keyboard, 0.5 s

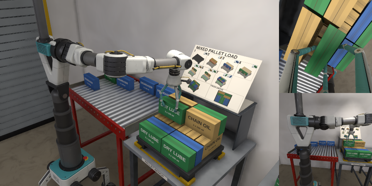R 188 658 1104, 1 100 1, -76 1 -65, 77, tips 0 -41 204, 41 23 200, -41 23 200. Base. Camera 1674, 0 46 89, 100 0 0

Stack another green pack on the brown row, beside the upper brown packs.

> f5 x15
